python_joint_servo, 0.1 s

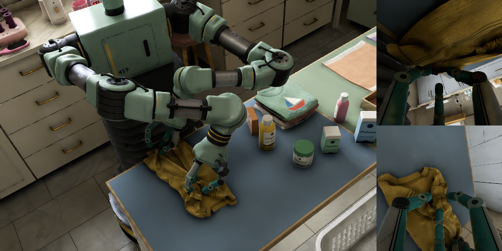R joints 99 -10 -111 62 -133 128 -26, 541 -6 876, 7 -52 -85, -67 -65 34, 36, tips 0 -26 147, 22 13 147, -22 13 147. L joints 72 30 -82 138 -139 78 96, 332 -39 860, 8 -61 -79, 99 16 -3, 36, tips 0 26 146, 22 -13 147, -22 -13 146. Torso joints 276. Base. Camera 1124 -199 1704, -68 23 -70, 43 89 -12
right.servo_j([1.725, -0.178, -1.942, 1.087, -2.314, 2.232, -0.446])
right.gripper.move(0.036)
right.move_thumb(0.000, -0.026, 0.147)
right.move_index(0.022, 0.013, 0.147)
right.move_middle(-0.022, 0.013, 0.147)
left.servo_j([1.252, 0.529, -1.429, 2.415, -2.429, 1.361, 1.667])
left.gripper.move(0.036)
left.move_thumb(0.000, 0.026, 0.146)
left.move_index(0.022, -0.013, 0.147)
left.move_middle(-0.022, -0.013, 0.146)
torso.move(0.276)
base.move(0.000, 0.000, 0.000)

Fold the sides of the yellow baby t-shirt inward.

right.servo_j([1.729, -0.182, -1.941, 1.084, -2.312, 2.235, -0.449])
right.move_index(0.023, 0.013, 0.147)
right.move_middle(-0.022, 0.014, 0.146)
left.servo_j([1.258, 0.532, -1.423, 2.421, -2.421, 1.365, 1.669])
left.move_index(0.022, -0.013, 0.146)
